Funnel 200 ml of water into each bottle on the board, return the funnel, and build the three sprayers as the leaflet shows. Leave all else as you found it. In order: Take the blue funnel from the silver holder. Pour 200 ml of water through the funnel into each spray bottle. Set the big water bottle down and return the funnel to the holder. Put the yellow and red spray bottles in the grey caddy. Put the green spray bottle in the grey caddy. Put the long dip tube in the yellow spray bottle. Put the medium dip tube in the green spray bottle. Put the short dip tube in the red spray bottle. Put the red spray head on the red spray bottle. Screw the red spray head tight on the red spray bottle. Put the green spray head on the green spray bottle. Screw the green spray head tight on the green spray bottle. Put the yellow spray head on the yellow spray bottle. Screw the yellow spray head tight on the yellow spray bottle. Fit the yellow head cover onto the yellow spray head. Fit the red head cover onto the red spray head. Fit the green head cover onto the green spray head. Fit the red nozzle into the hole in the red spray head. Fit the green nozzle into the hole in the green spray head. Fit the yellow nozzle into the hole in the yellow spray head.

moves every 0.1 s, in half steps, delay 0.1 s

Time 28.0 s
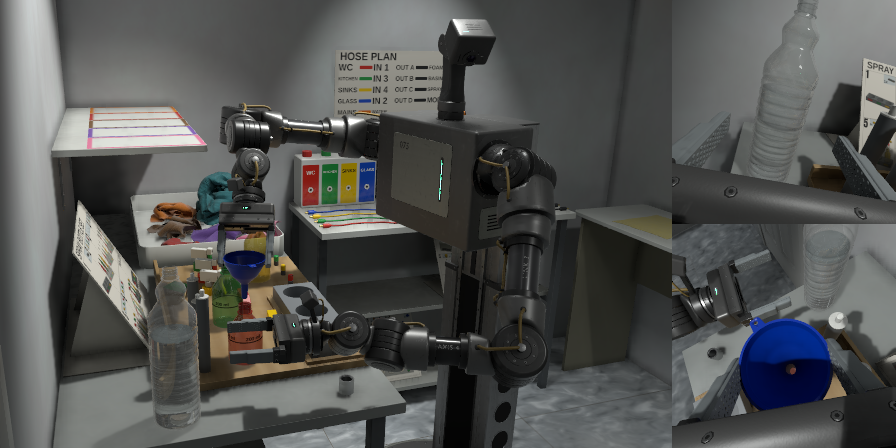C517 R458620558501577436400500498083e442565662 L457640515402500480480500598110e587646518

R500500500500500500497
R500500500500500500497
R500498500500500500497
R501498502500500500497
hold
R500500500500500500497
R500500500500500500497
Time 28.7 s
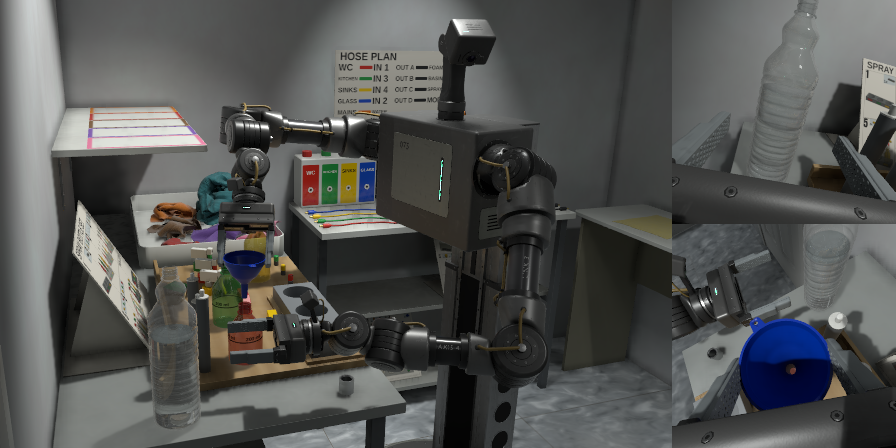C517 R458620558501577436400500497083e442565662 L457640515402500480480500598110e587646518

hold
L498500501
R500502500500500500497 L494502500
R500506500 L486506496
R500508500500500500497 L477508495
R500510500500500500497 L468510492
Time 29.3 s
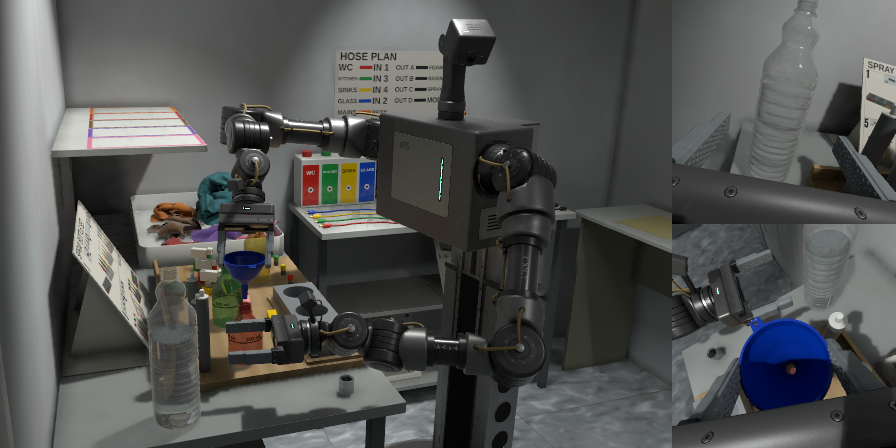C517 R458620558501577436400500497083e442565662 L455641514402500480480500598110e586646518

R502512499500500500497 L459512491
R502514499500500500497 L454512491
R500516500500500500497 L454516489
R500516500 L452512491e453492506
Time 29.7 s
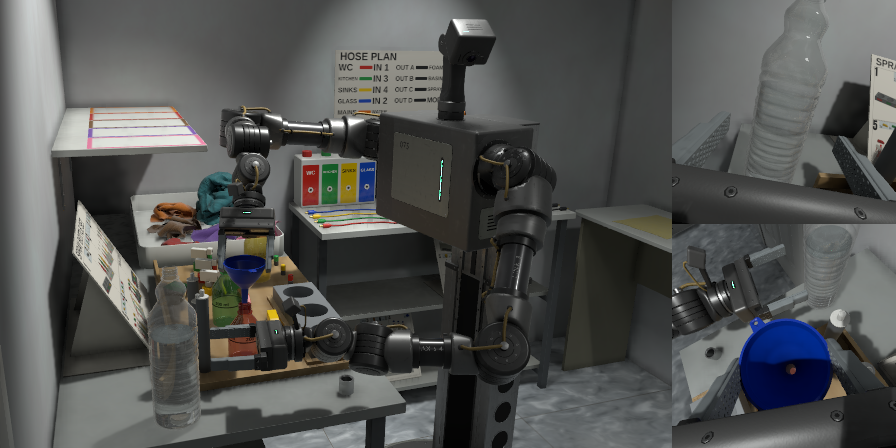C517 R458623558501577436400500498083e442567662 L447643513402500480480500598110e579646520

R500516500 L453510493
R499514498 L456504490
R499512498 L459504491
R500514500 L461502492
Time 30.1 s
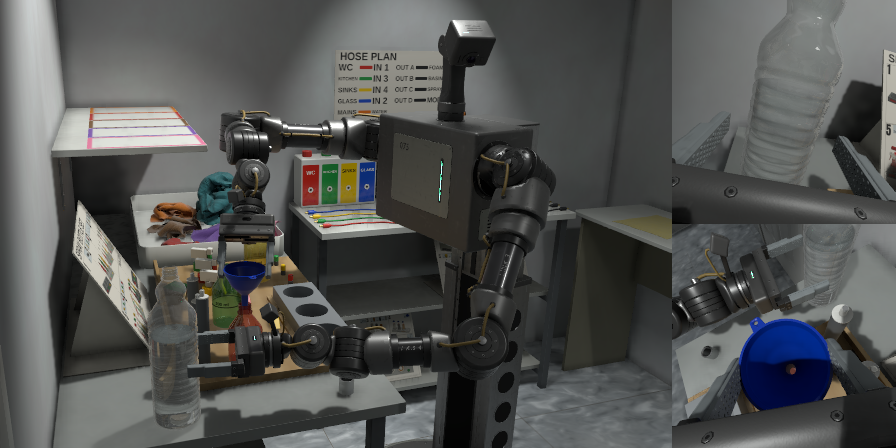C517 R458626558501577436400500498083e442569662 L438645511402500481481500598110e569644522

R500514500 L464500494
R501514502500500500497 L468500494
R500512500 L471500495
R502508499 L478500497
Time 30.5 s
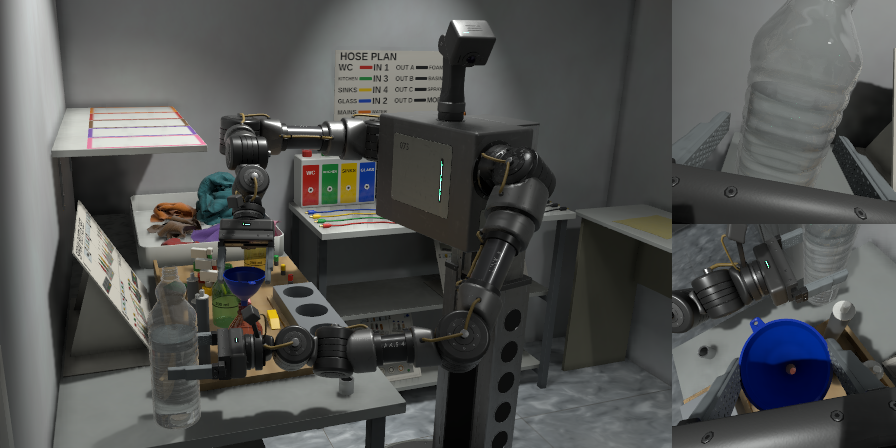C517 R458629557501577436400500498083e442571661 L430645509402500480480500598110e562642525

R500504500 L484498497
R500502500
L497500499
hold
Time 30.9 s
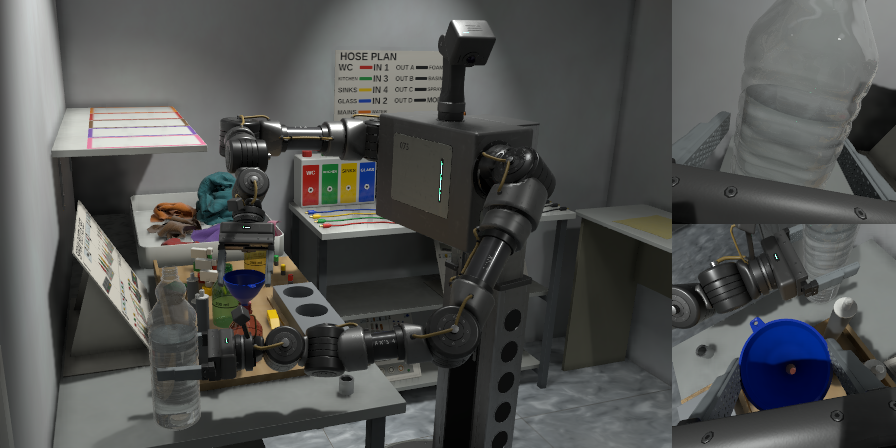C517 R458630557501577436400500498083e442572661 L427646508402500480480500598110e558641526

hold
hold
L501498502500500500492
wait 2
L500500500500500500492
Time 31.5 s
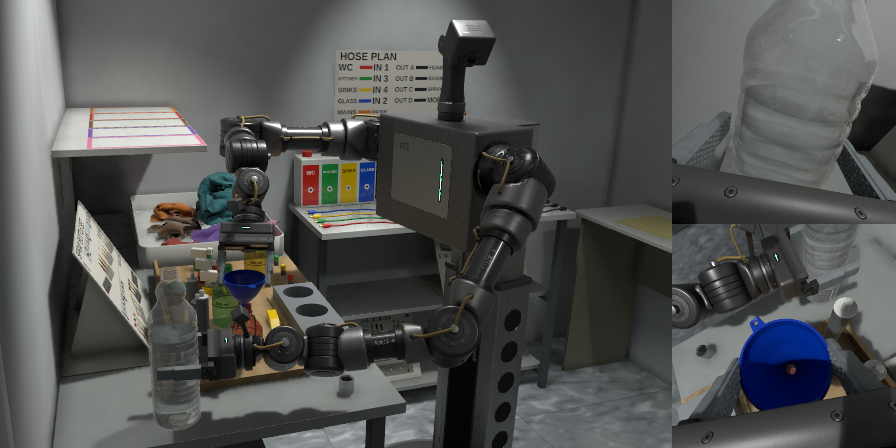C517 R458630557501577436400500498083e442572661 L427645509402500480480500598102e558641526

hold
R500500500500500500497 L500500500500500500492
R500500500500500500497
R501500502500500500497 L500500500500500500492
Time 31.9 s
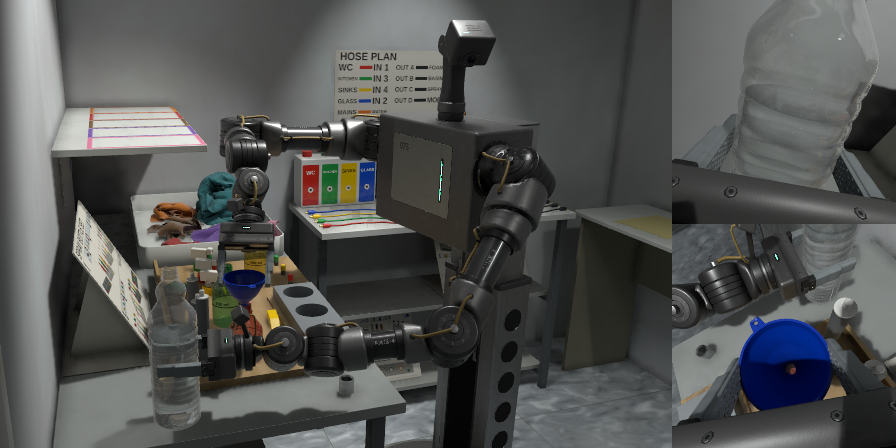C517 R458630557501577436400500498083e442572661 L427646509402500480480500598086e558641526

R503500501500500500497
R500500500500500500497 L500500500500500500492
R500500500500500500497
hold
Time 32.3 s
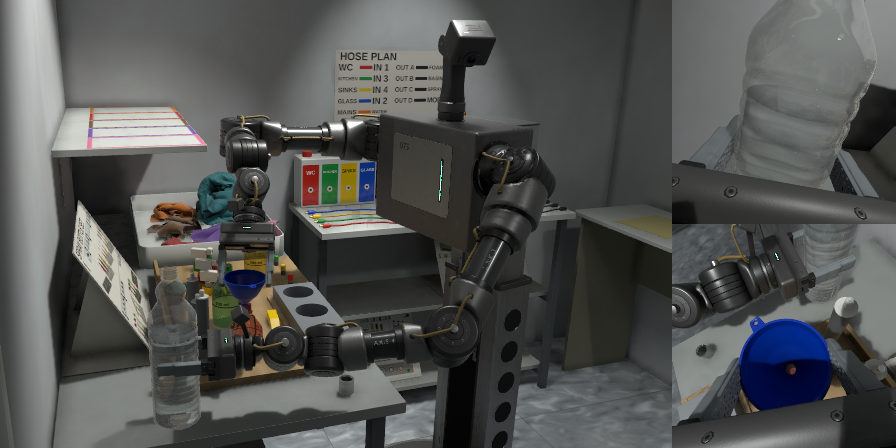C517 R458630557501577436400500498083e442572661 L427645509402500480480500598080e558641526

hold
R500498500500500500497 L500500500500500500492
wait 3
R500500500
R500500500500500500497 L502496499
R500500500500500500497 L502492499
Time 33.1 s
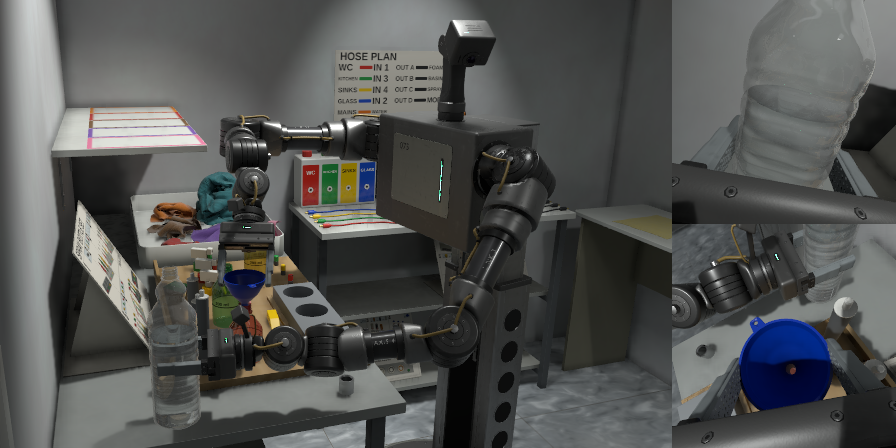C517 R458630557501577436400500498083e442572661 L427645509402500480480500598079e558641526

R500500500500500500497 L500486500
R503498501500500500497 L500478500
R503498501 L502470499
R503498501500500500497 L507464502498500501500
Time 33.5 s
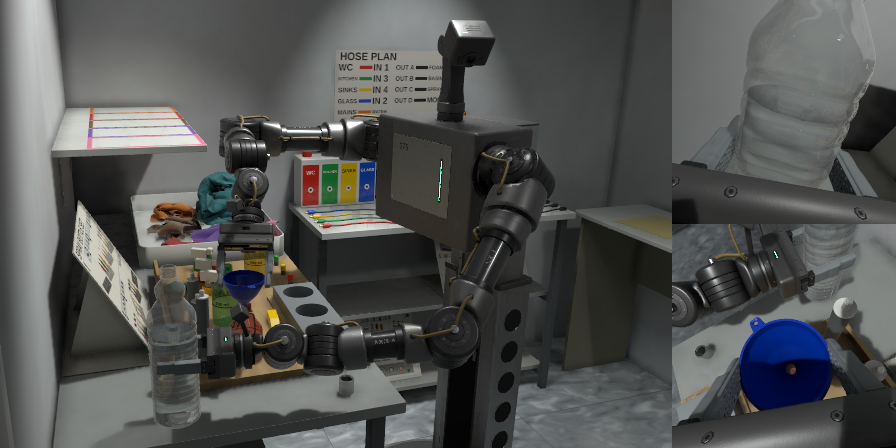C517 R458631557502577436400500498083e442572661 L427644508402501480480500598079e558640525

L510464503496500501500
L516466503492500501500
L520472502490500501500
L527478503489500500500
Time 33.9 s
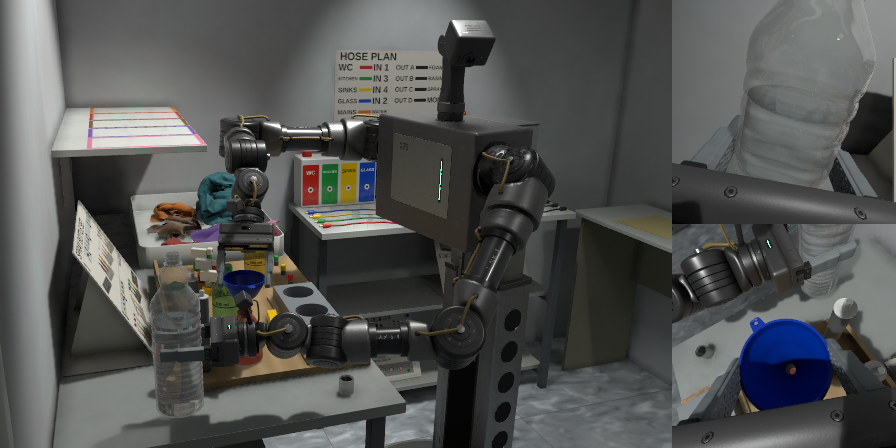C517 R458631557502577436400500498083e442572661 L429639508402501480480504598079e560639523

L533480503487500498500
R503498503500500500497 L538482506484500497500
L542484504482500498500e537494474
R501498502498500501497 L544484506480500498500
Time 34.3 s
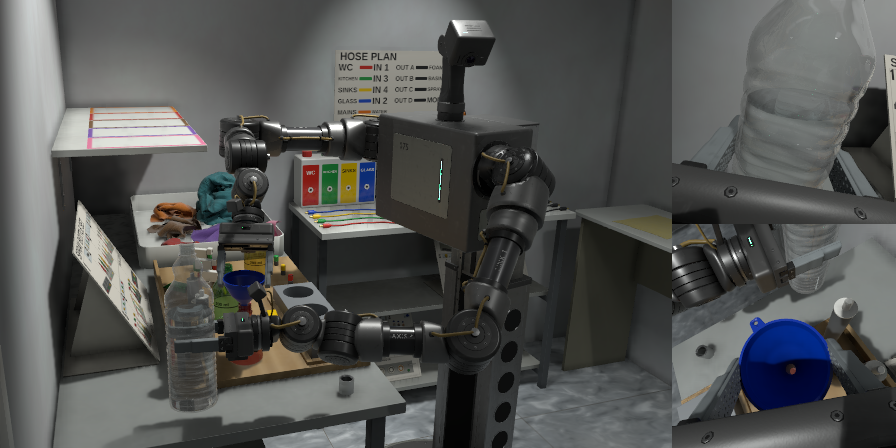C517 R458631557502577436400500498083e442572661 L436636509402501480480515597079e568639518

R501498502498500501497 L544484506480500497500
L545486507480502497500
L545486507480500498500
R501498502500500500497 L546486505480500498500
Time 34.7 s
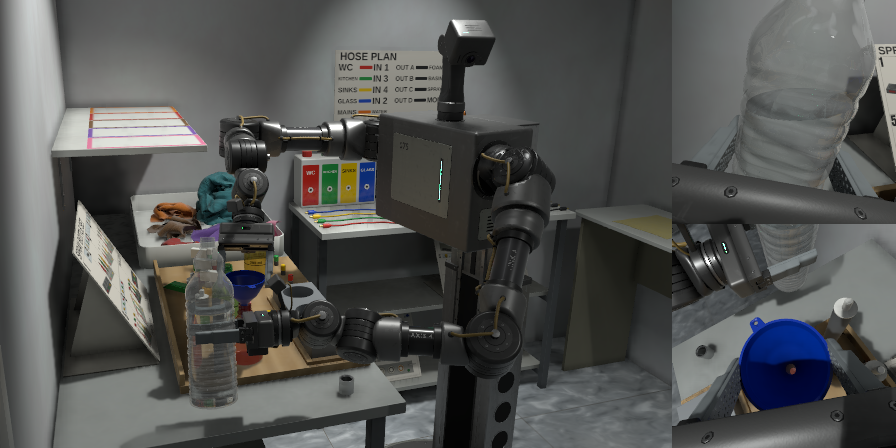C517 R458631557502577436400500498083e442572662 L446634510402501480481529594079e576638513

L544484506480500497500
L544484506480500497500
L542486506480500498500
R503498501500500500497 L538488506480500498500
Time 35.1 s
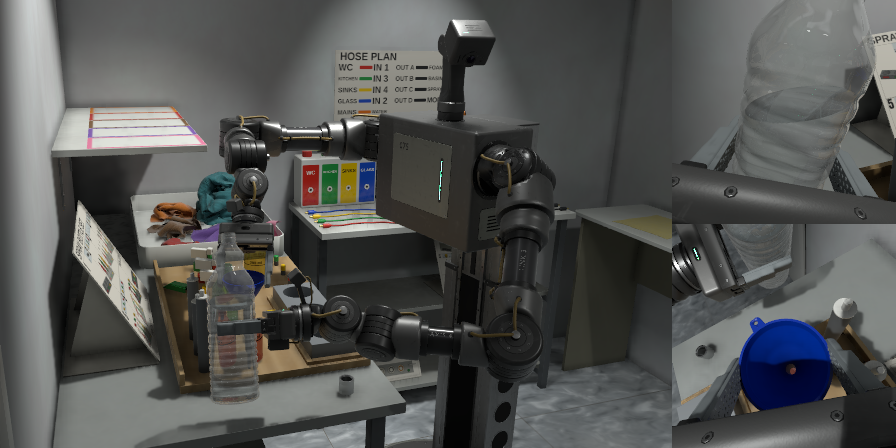C517 R458631557502577436400500498083e442572662 L454631511402500480482541589079e585637510

R503498501500500500497 L532488506480500497500
R503498501500500500497 L525488504480500497500
R501498504500500500497 L519486506480502498500
R501498504500500500497 L512490504480500497500
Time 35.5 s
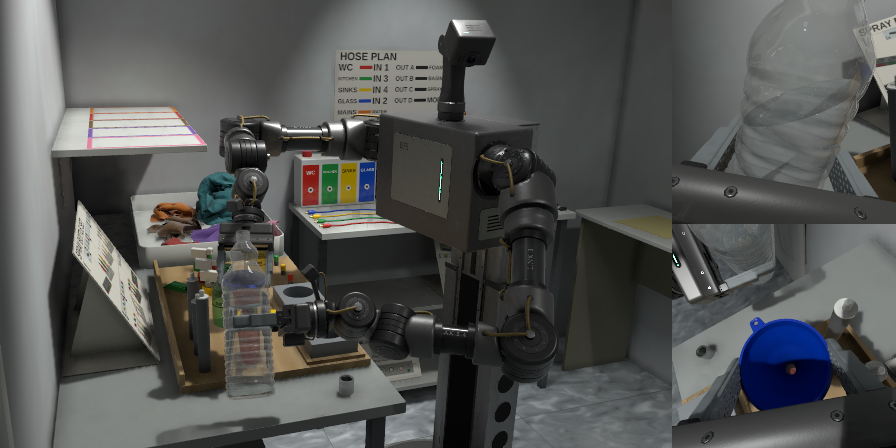C517 R458630557502577436400500497083e442572661 L460630512402500480483554583079e589636508

L506490506480500497500
R503498501500500500497 L502490506480500497500
R501498502500500500497 L502490506480500497500
R501498502500500500497 L499490504480500497500e495488491
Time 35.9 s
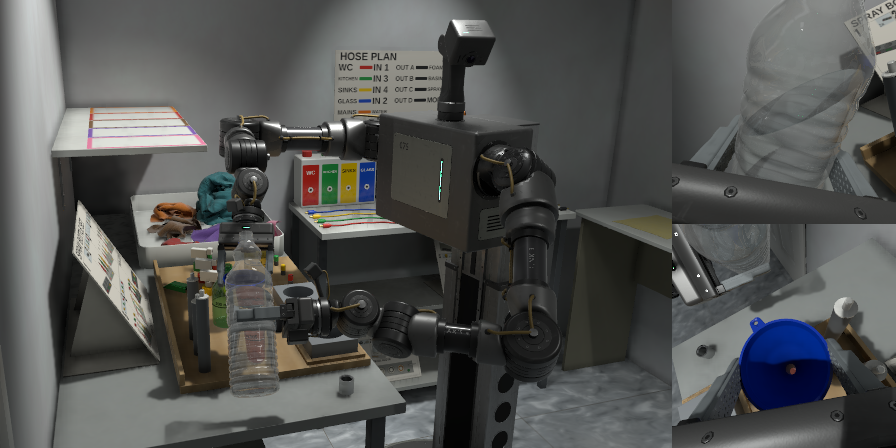C517 R458630557502577436400500498083e442572661 L460629513402500480485563576079e590635507

L500488506480500497500
L500488506480500497500
R503500501500500500497 L501488508480500497500
R503500501500500500497 L500488506480500497500
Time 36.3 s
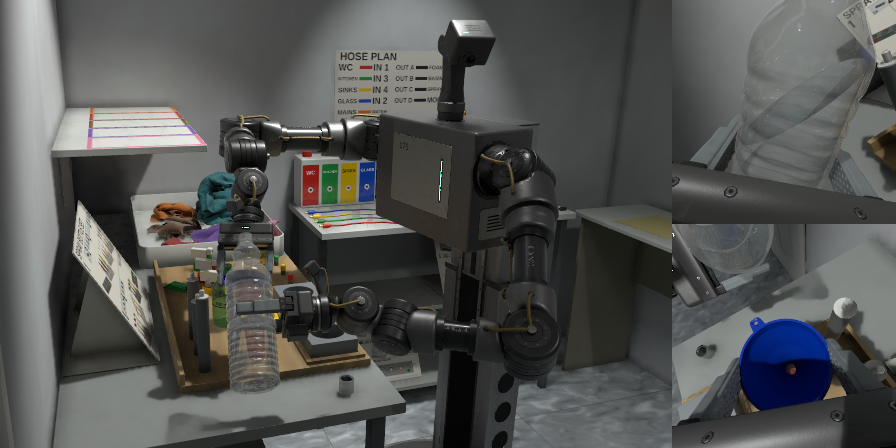C517 R458630557502577436400500498083e442572662 L460628514402500480487573567079e589634506

R503498501500500500497 L501488508480500497500
R501498502498500501497 L501488508480500497500
R501498502498500501497 L501488508482500496500
R501498504500500500497 L500488506482500498500
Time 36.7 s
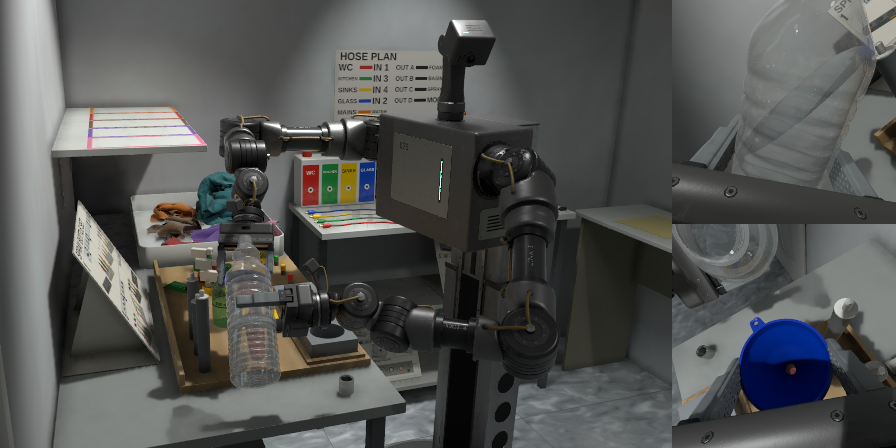C517 R458631557502577436400500498083e442572661 L460627515402500480489582556079e588633506

L500488506484500497500
R503498501 L500490506487502498500
L502490506489502498500
R501498502500500500497 L501492504491500499500
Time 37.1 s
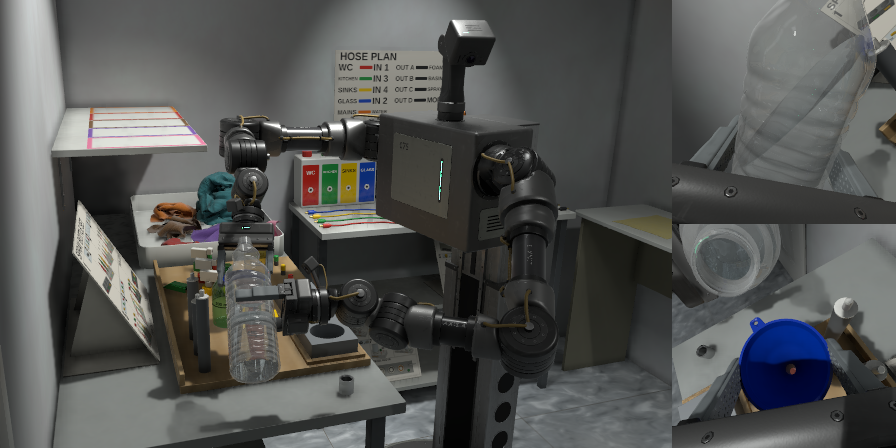C517 R458630557502577436400500498083e442572662 L460625516402500480491587549079e588632505

R501498502500500500497
hold
hold
R503498501498500501497
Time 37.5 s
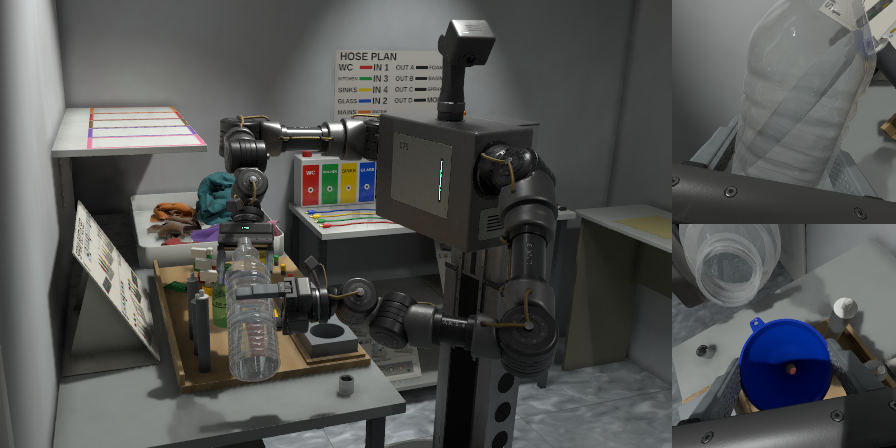C517 R458630557502577436400501498083e442572661 L460625516402500480491588547079e587632505

R503498501498500501497 L501494502496500499500
R501498504500500500497
hold
R501498502 L503496501
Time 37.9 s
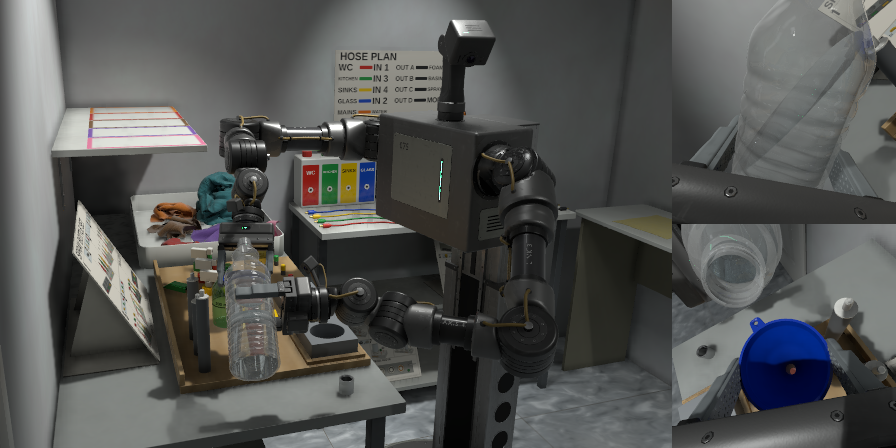C517 R458630557502577436400500497083e442572662 L460625516402500480491588546079e587632505

hold
hold
hold
hold
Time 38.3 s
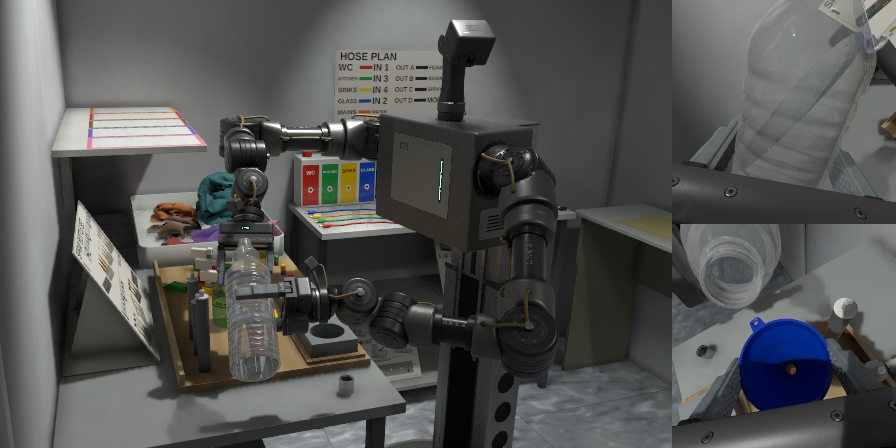C517 R458630557502577436400501498083e442572662 L460625516402500480491588546079e587632505

R503498501500500500497
R503500501500500500497
R501498502500500500497
R501498502501500502497
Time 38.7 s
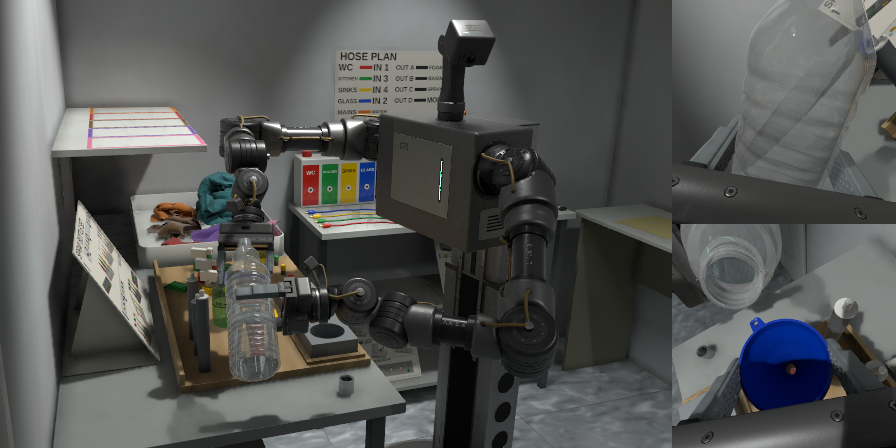C517 R458631557502577436400501498083e442572661 L460625516402500480491588546079e587632505

hold
R503500503500500500497
R503498503498500501497
R501498502
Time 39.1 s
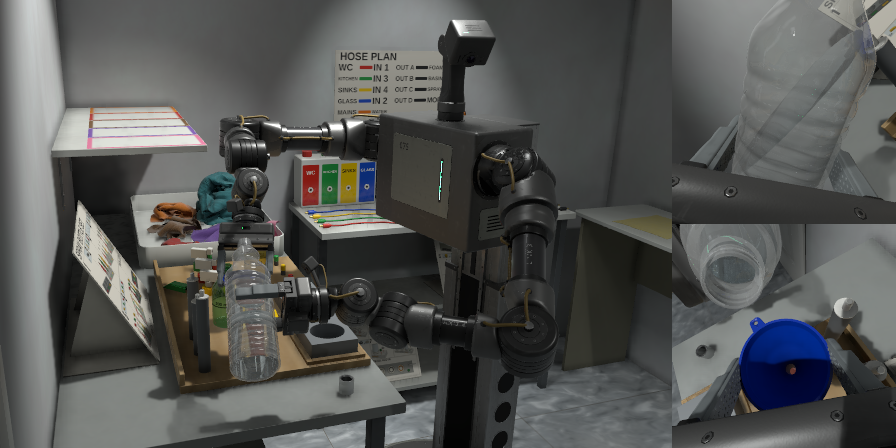C517 R458631557502577436400500498083e442572661 L460625516402500480491588546079e587632505

R501498502500500500497
L501494504
L501494504496500499500
L501492504494500500500
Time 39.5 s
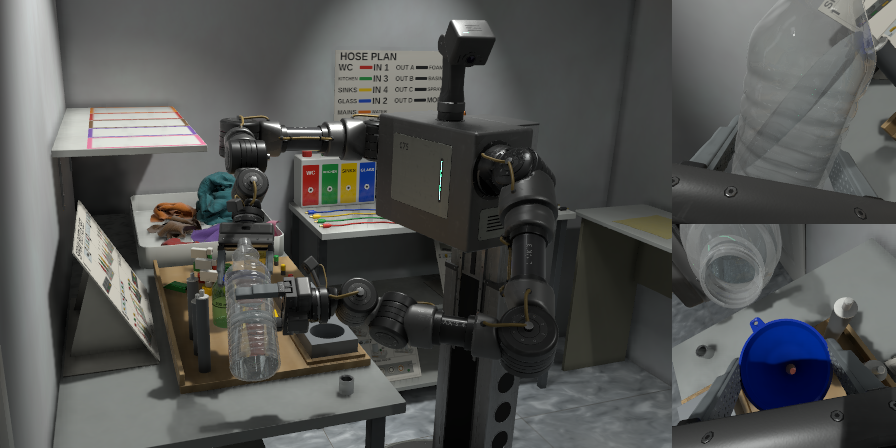C517 R458631557502577436400500498083e442572661 L460625516402500480491588546079e587632505

L501492504493500498500
L501492504491500499500
L501492502491500499500
L501494502491500499500
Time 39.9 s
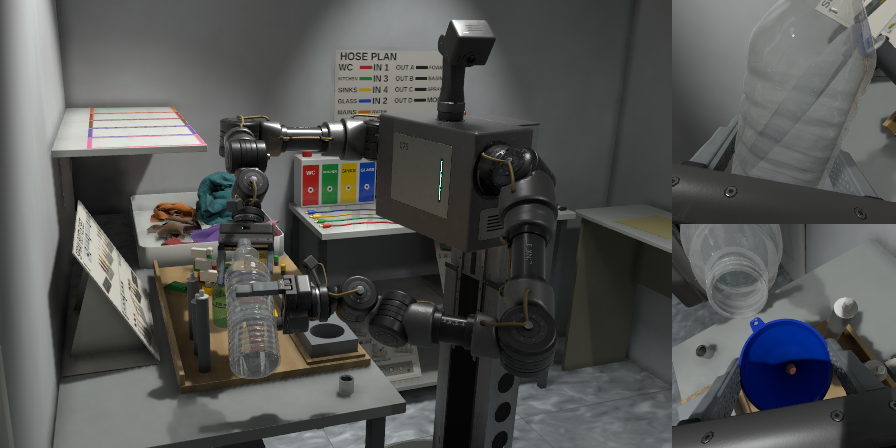C517 R458631557502577436400500498083e442572661 L460624516402500480492591541079e587632505

L501492502491500499500
L501492504491500499500
L501490504491500499500
R501498502500500500497 L503492503491500499500
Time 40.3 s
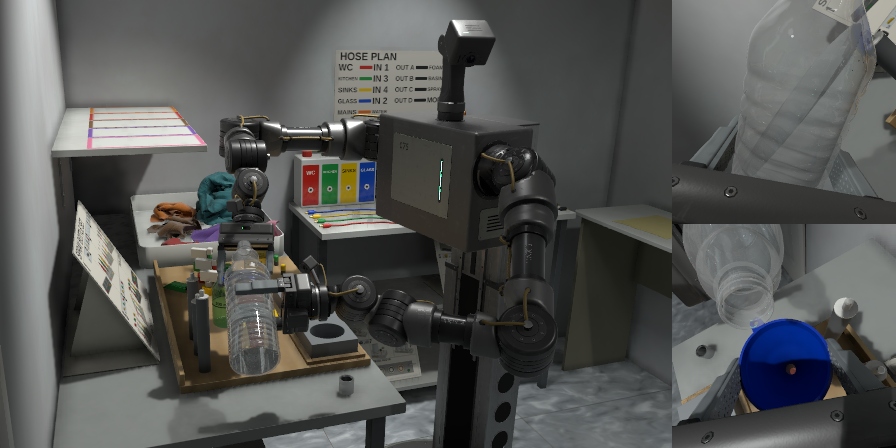C517 R458631557502577436400500498083e442572661 L460624516402500480493592538079e587631505

R501498502500500500497 L503490503491500499500
L501490504491500499500
L499490504491500499500
R503498501498500501497 L499490503491500499500
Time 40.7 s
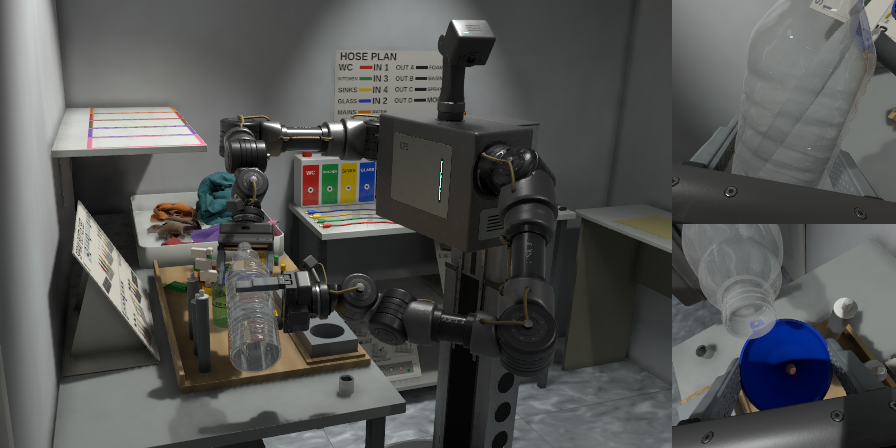C517 R458631557502577436400500498083e442572661 L460623517402500480494594533079e587631504

R503498501498500501497 L501490502489500500500
R501498502500500500497 L503490501491500499500
R501498502 L503492501491500499500
L503490501491500499500
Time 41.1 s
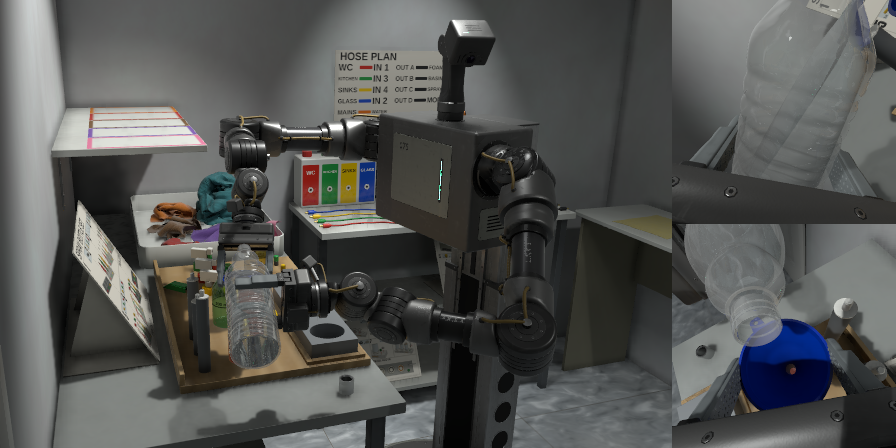C517 R458630557502577436400500498083e442572661 L460622517402500480495596528079e586630504

L503490501491500499500
L503490501491500499500
L503492501493500498500
hold
